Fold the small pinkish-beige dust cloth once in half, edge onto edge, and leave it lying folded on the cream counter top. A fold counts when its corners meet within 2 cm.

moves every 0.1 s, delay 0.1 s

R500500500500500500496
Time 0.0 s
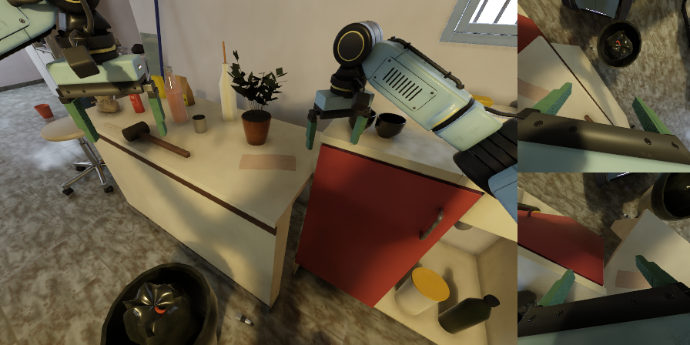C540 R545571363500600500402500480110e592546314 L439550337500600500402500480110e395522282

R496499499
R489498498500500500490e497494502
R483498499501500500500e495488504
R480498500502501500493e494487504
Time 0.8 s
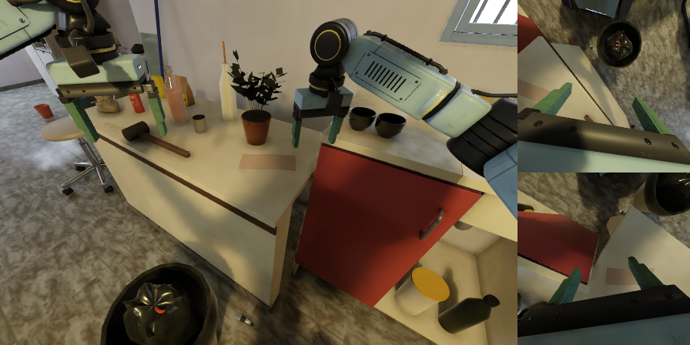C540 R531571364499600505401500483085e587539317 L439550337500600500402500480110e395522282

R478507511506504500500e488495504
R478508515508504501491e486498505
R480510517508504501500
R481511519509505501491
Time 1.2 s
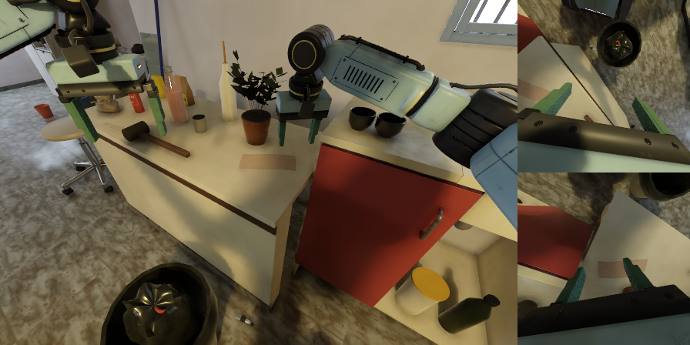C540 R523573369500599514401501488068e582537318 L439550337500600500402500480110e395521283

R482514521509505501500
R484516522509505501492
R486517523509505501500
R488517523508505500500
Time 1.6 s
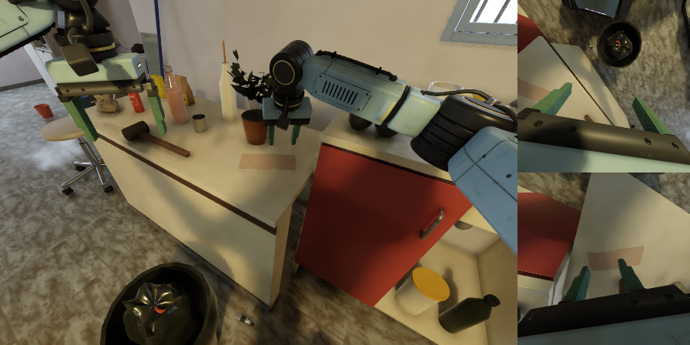C540 R515579379500596527400501496051e575539320 L439550337500600500402500480110e396522282

R491518522508504500500
R493519521507503501500
R495518520506503501500
R496519520505503500503
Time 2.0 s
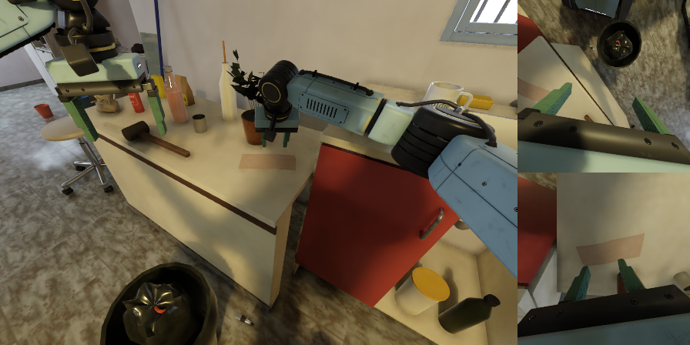C540 R511588389502593538400501503051e567544321 L439550337500600500402500480110e396522282

R497518517504502500500
R498516515503501500500
R499515513502501500496
R500514511
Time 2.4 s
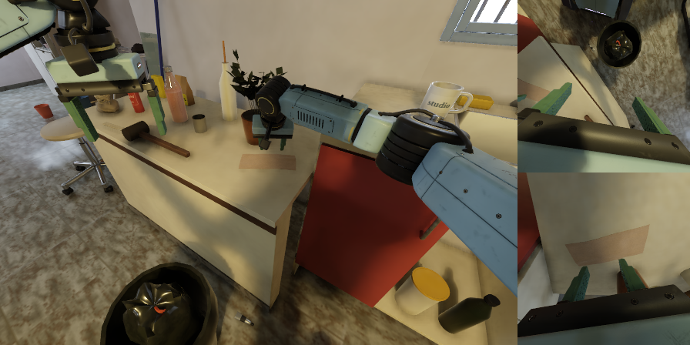C540 R510595396503591542400501505054e563547321 L439550337500600500402500480110e395522283

R500509508
hold
hold
hold
hold
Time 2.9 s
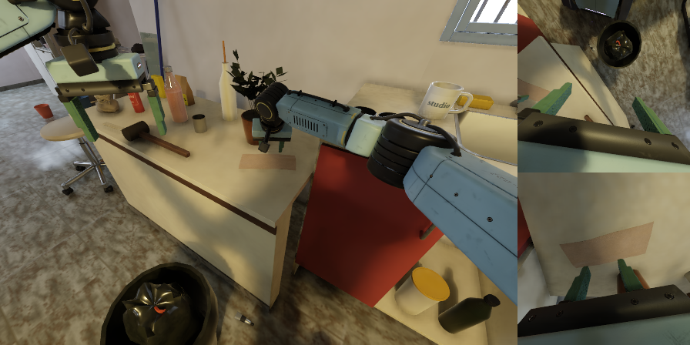C540 R510598398503591542400501506050e560548321 L439550337500600500402500480110e396522282

hold
R500503502
R499506505
R498509508
R498512510
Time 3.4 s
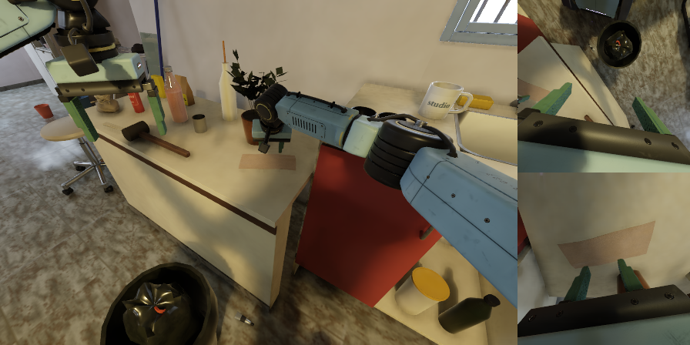C540 R510600400503591542400501506050e557549321 L439550337500600500402500480110e396522282

R498516511
R498517511
R498517508
R499516506
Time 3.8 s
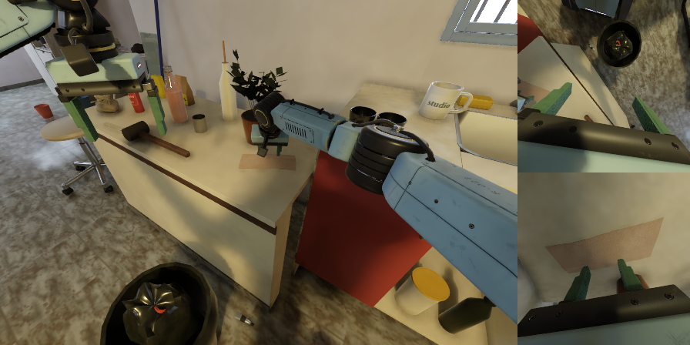C540 R509607404503591542400500506050e550551320 L439550337500600500402500480110e396522282

R500512504
R499508502
hold
R500501500
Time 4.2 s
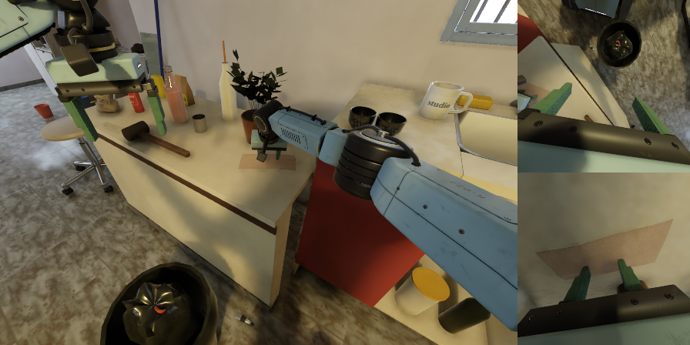C540 R509612406503591542400500506050e545553319 L439550337500600500402500480110e396522282

hold
hold
hold
R499502500
R498504500
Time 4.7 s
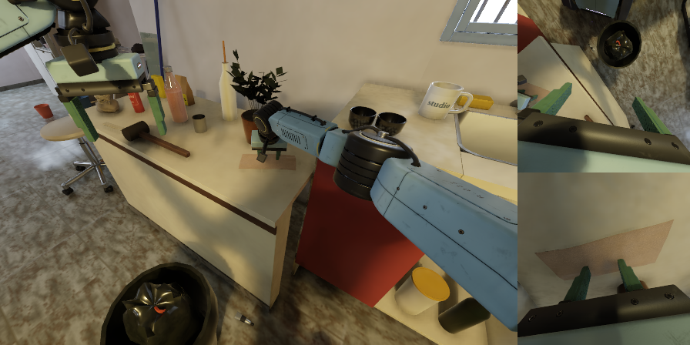C540 R509612406503591542400501506050e545553319 L439550337500600500402500480110e396522283

R498504499
R499504499
R500505500
R500505500
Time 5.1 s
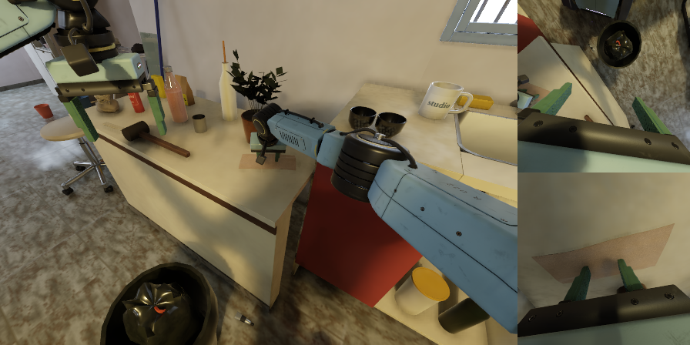C540 R508614406503591542400501506050e544553319 L439550337500600500402500480110e395522283

R500500500
hold
hold
hold
hold
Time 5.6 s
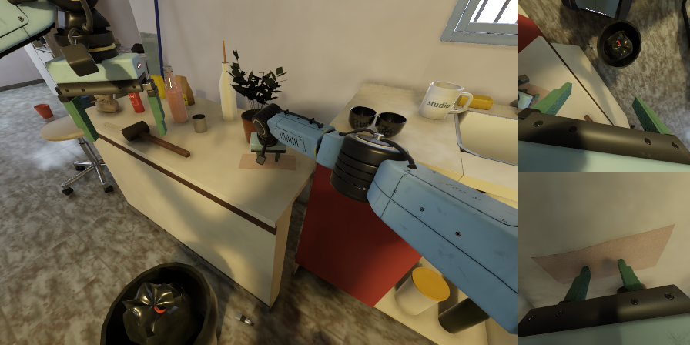C540 R508614406503591542400500506050e544554319 L439550337500600500402500480110e396522283

hold
hold
R500501499
R500502499
R501504500
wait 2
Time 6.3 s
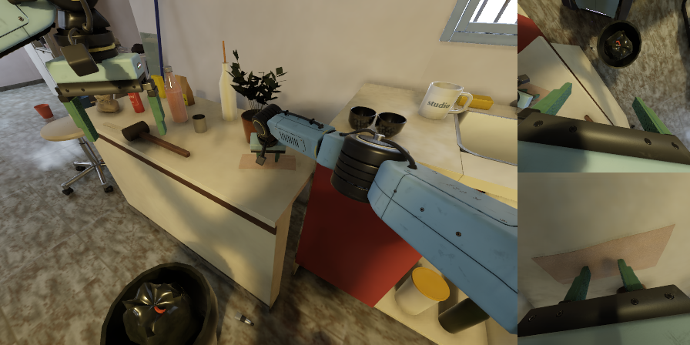C540 R508614406503591542400500506050e544554319 L439550337500600500402500480110e396522283

R501505500
hold
hold
R501504500
R501504500500500500495
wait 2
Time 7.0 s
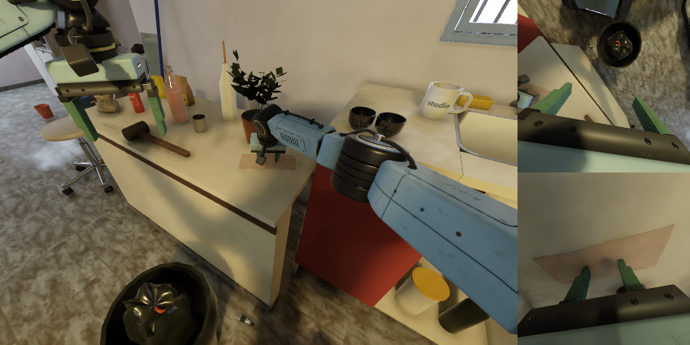C540 R508614406502590543400500505045e544554319 L439550337500600500402500480110e396522283

hold
R501504499499500500496
hold
R501505500499500499496
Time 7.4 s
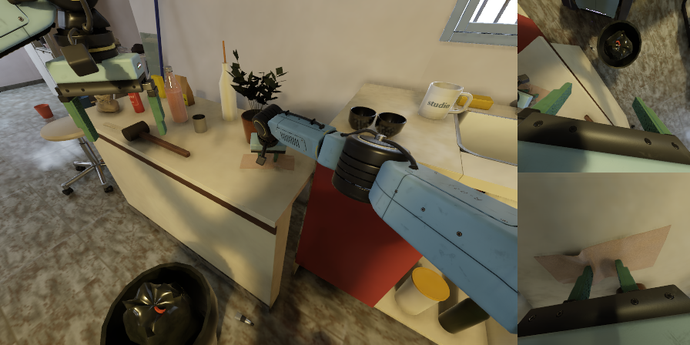C540 R508614406502590543400500505041e545554319 L439550337500600500402500480110e396522283

hold
R501504499500500500496
hold
R501504499499501500495
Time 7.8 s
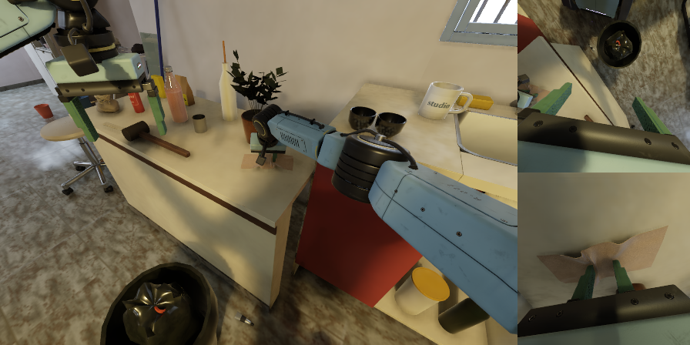C540 R508614406502590543400500505033e545554319 L439550337500600500402500480110e396522283

hold
R500505500499500500496
hold
R501504500500500499496
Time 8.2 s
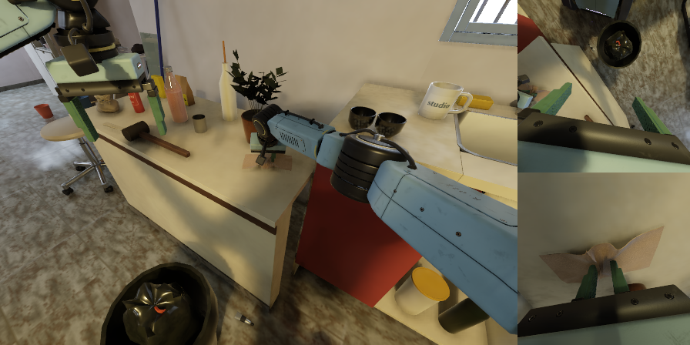C540 R508614406502591542400500506025e544554319 L439549337500600500402500480110e396522283

hold
R501504499500500500496
hold
R502504500499500500495
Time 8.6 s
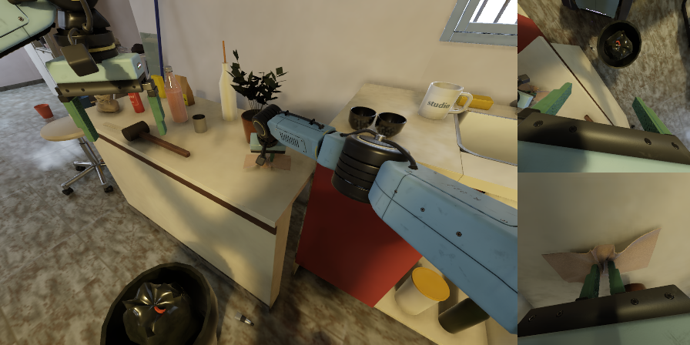C540 R508614406502590543400500505017e545554319 L439550337500600500402500480110e396522283

hold
R501505499499501500497
hold
R501504499500500500497
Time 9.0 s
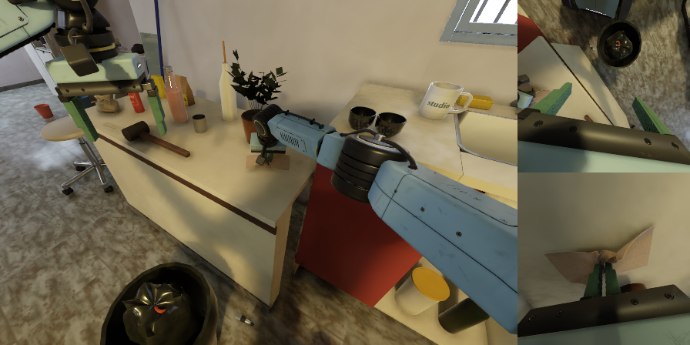C540 R508614406502590543400500506008e544554319 L439550337500600500402500480110e396522283

hold
hold
R501505500499500499500
hold
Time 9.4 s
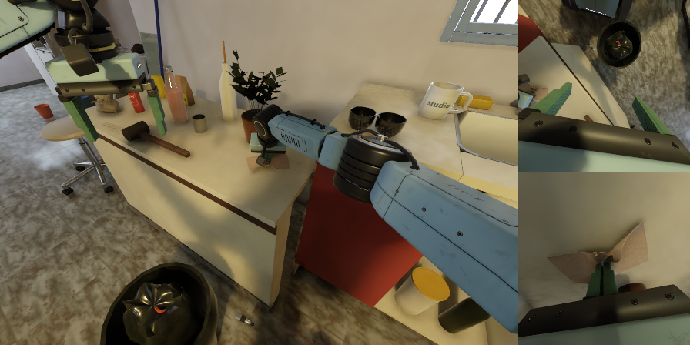C540 R508614406502590543400500505003e544554319 L439550337500600500402500480110e396522283

hold
R501504500
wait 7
R501505499
hold
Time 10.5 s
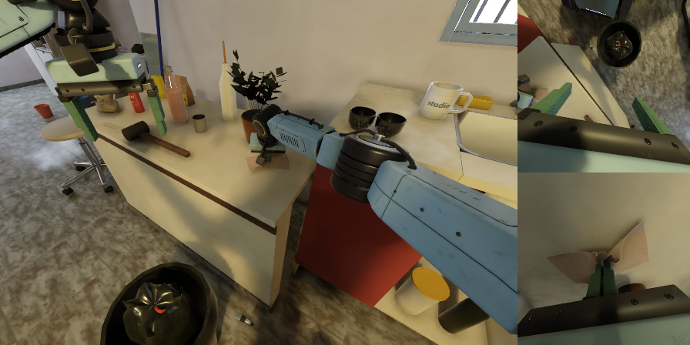C540 R508614406502590543400500505003e544554319 L439550337500600500402500480110e396522283

R501504500
hold
hold
hold
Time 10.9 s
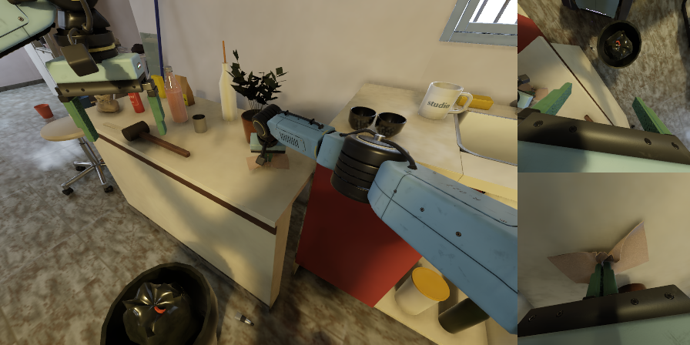C540 R508614406502590543400500505003e544554319 L439550337500600500402500480110e396522283

R501505500
hold
R501504499
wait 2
R501505500
hold
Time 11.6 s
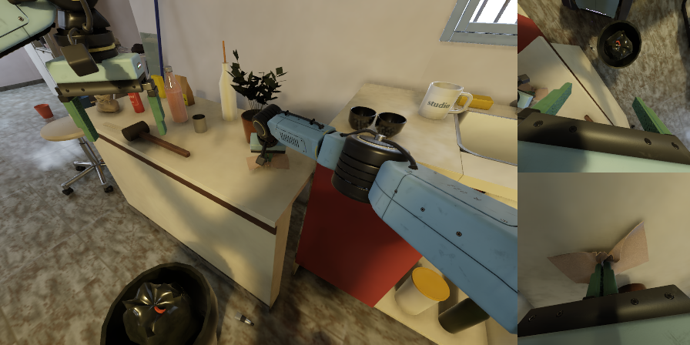C540 R508614406502590543400500505003e544554319 L439550337500600500402500480110e396522283

hold
R501504500
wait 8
R501505499
hold
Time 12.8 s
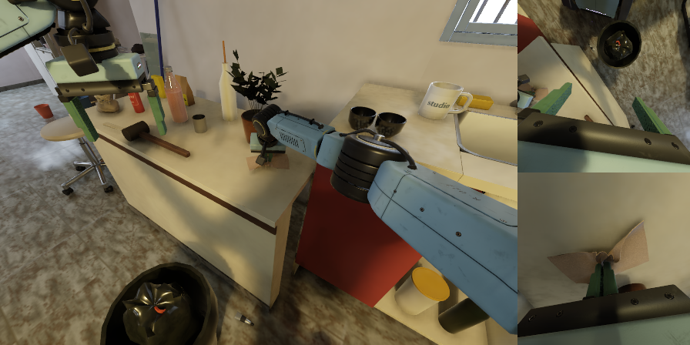C540 R508614406502590543400500505003e544554319 L439550337500600500402500480110e396522283

R501504500
hold
hold
hold
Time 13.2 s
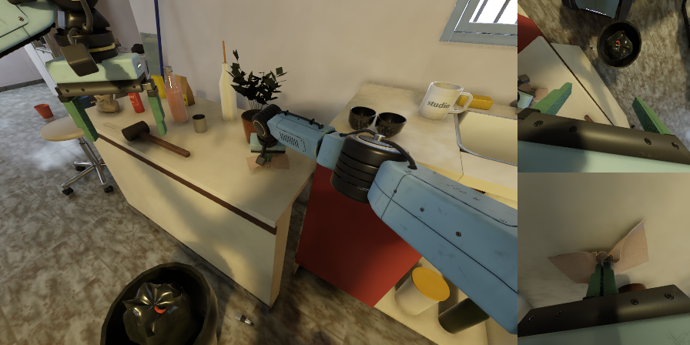C540 R508614406503590543400500505003e544554319 L439550337500600500402500480110e396522283

R501505500
hold
R501504499
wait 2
R501505500
hold
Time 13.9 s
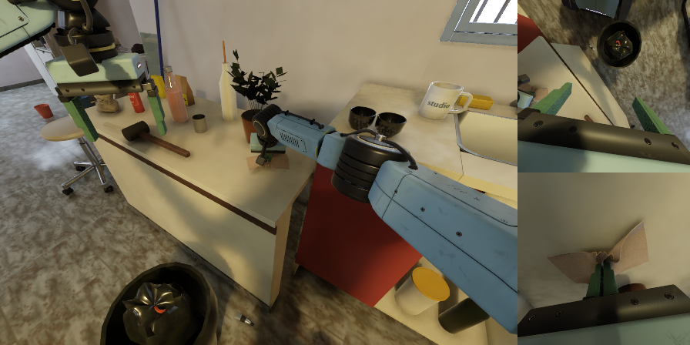C540 R508614406502590543400500505003e544554319 L439550337500600500402500480110e396522283

hold
R501504500
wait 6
R501503500
R501502500
R501499500
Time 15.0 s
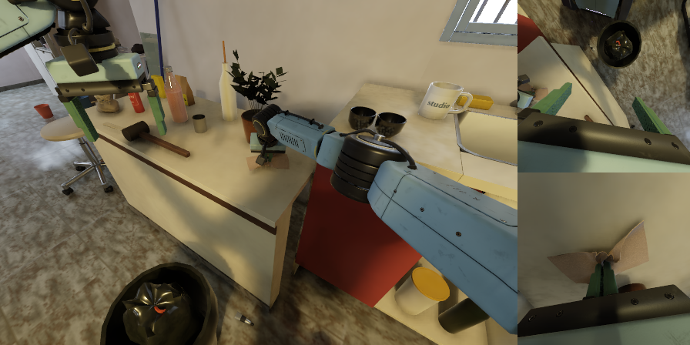C540 R508614406503590542400500505003e544554319 L439550337500600500402500480110e396522283

R501496499
R500491499
R500488498
R500487497500499500500
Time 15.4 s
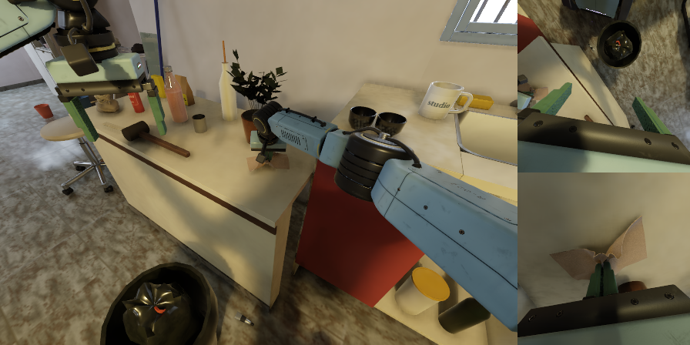C540 R508611405503591542400500505003e547553319 L439550337500600500402500480110e396522282

R501487496
R502486495500499500500
R503485493500498500500
R502486492
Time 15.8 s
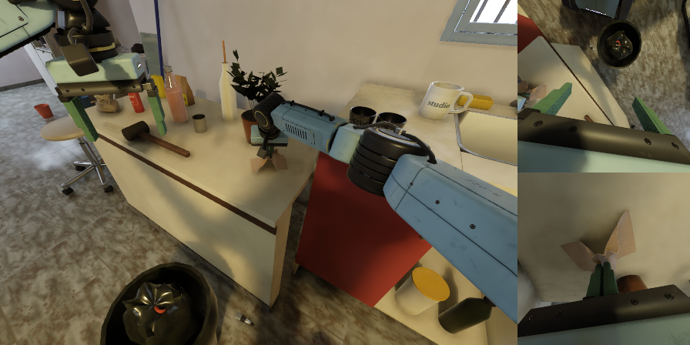C540 R509605403502590543400500504003e551552320 L439550337500600500402500480110e396522282

R502486492499498500500
R502486491499497500500
R502486491500497500500
R502486491500497500500
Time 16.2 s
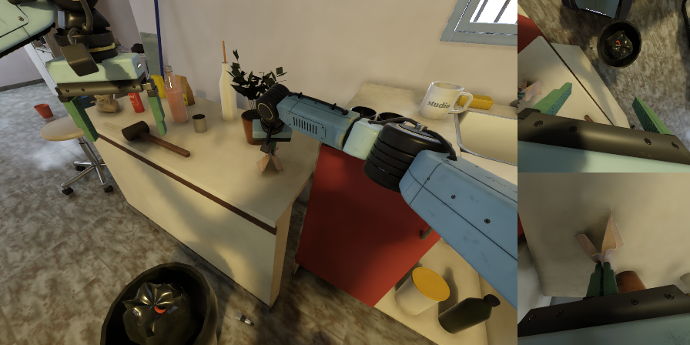C540 R510598399500591542400500500003e560550321 L439550337500600500402500480110e396522283

R501487492499496501500
R501488493499496501500
R502489493500497500500
R501491493500497500500
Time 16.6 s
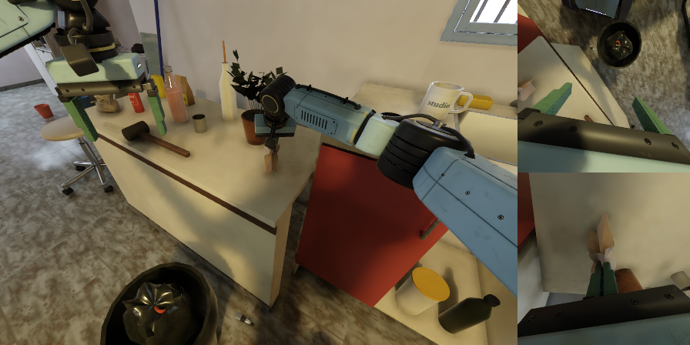C540 R510593396497591542400499495003e564549321 L439550337500600500402500480110e396522282

R500492495500496500500
R500494496
R501495497499498500500e505493500
R500497498499498500500e503495500
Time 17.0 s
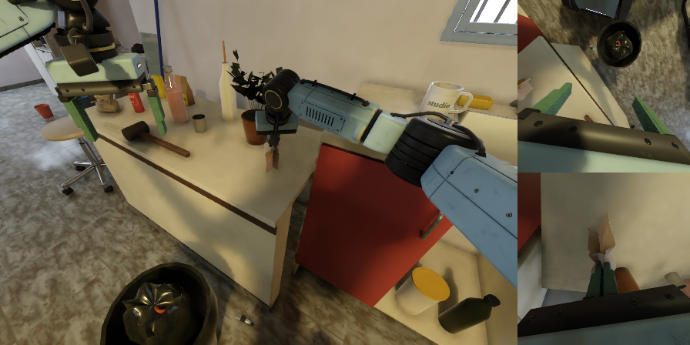C540 R510590394496591542400500490003e567548320 L439550337500600500402500480110e396522282

R500498499
hold
R500499500
hold
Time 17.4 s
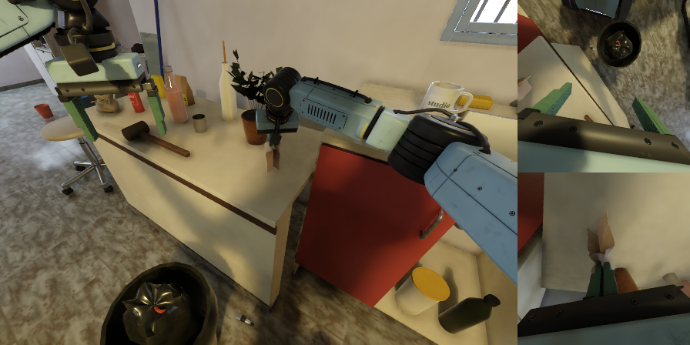C540 R511589393495591541401500489003e568546321 L439550337500600500402500480110e396522282

hold
hold
hold
hold
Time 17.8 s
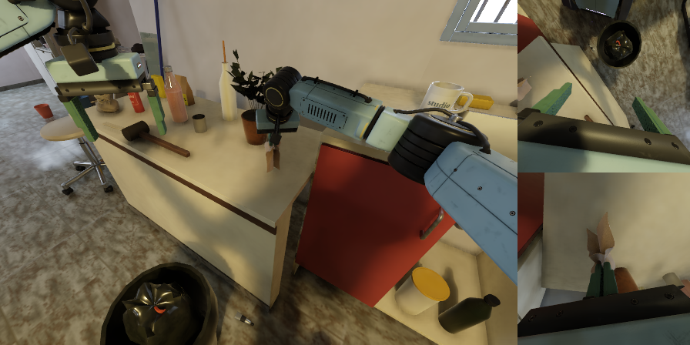C540 R510589393495591541401500489003e568546321 L439549337500600500402500480110e396522282

hold
hold
hold
R500501500501500499500
R499502500501500498500
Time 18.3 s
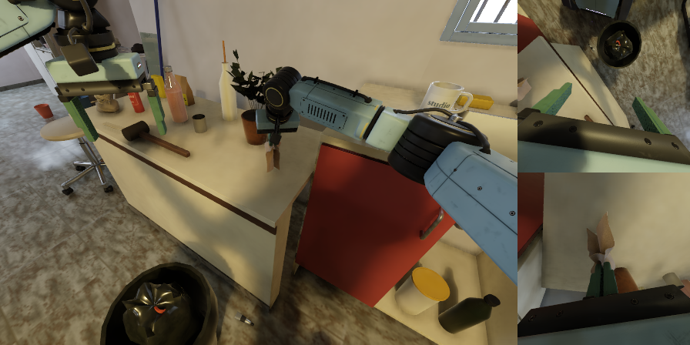C540 R510589393496591542401500489003e568546321 L439549337500600500402500480110e396522283

R498503499500500496500
R498503499500500494500
R497505499501500492500
R496506499501500491500
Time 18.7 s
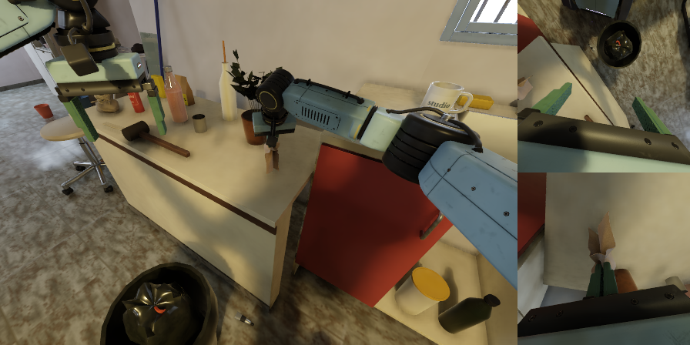C540 R510590393502591542401507489003e566546321 L439550337500600500402500480110e396522283

R494507498501500491500
R493507497501499491500
R493508496501500490500
R491508495501500491500
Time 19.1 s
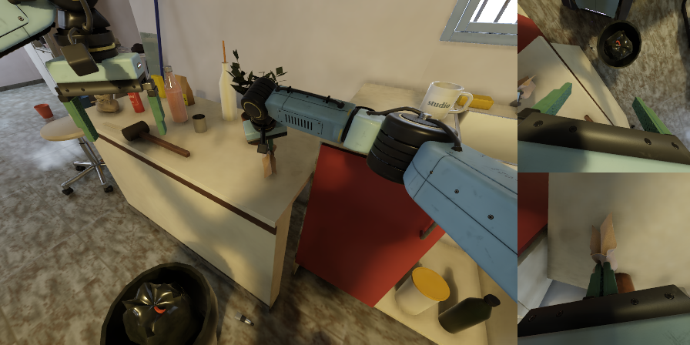C540 R507594392516589544403523489003e556546321 L439549337500600500402500480110e396522283

R491508495501500492500
R491508496501500493500
R492507497501500494500
R493506496501500495500
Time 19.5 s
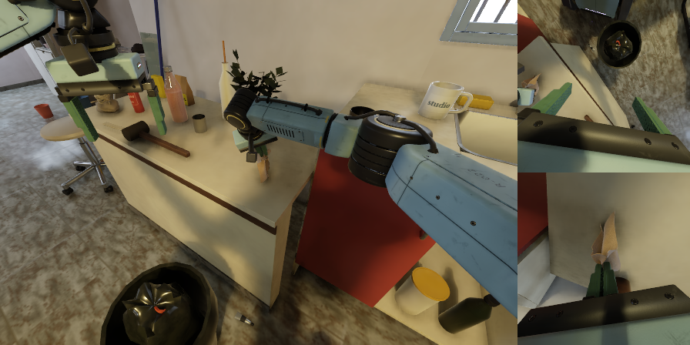C540 R503597390525586545406533489003e550547321 L439549337500600500402500480110e396522282

R494505496
R495505497500500498500
R497503498
R497502499
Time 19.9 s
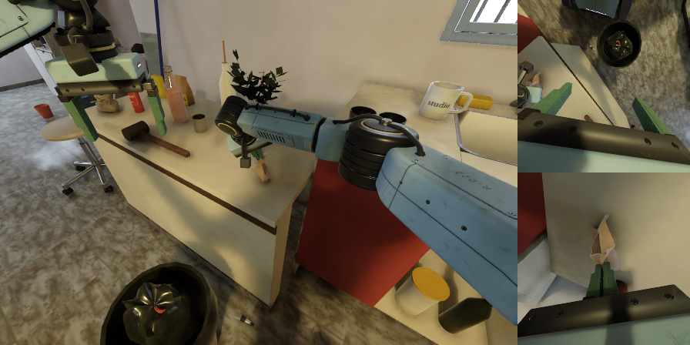C540 R501599388529584545408537489003e545548320 L439550337500600500402500480110e396522282

hold
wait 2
R499500499
R498500498500500499500
R496501497
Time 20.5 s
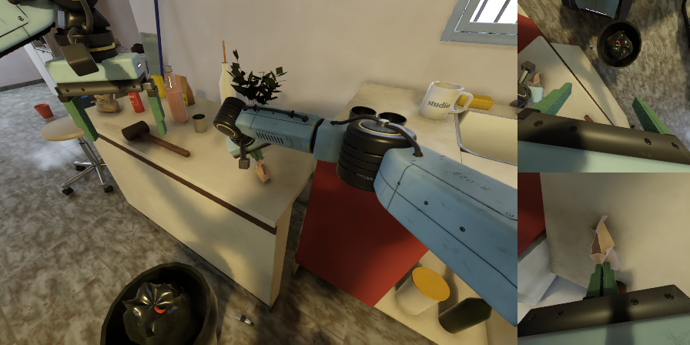C540 R500599388528584545408537489003e545548320 L439549337500600500402500480110e396522282

R494501496
R492502494500500499500
R491503493
R490505493500500499500
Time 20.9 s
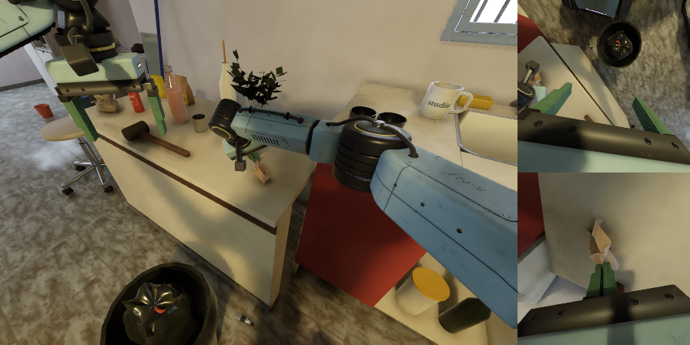C540 R497600386530584545408538489003e542549319 L439549337500600500402500480110e396522283

R490505494500500498500
R490505494
R490506494
R491507494500500499500
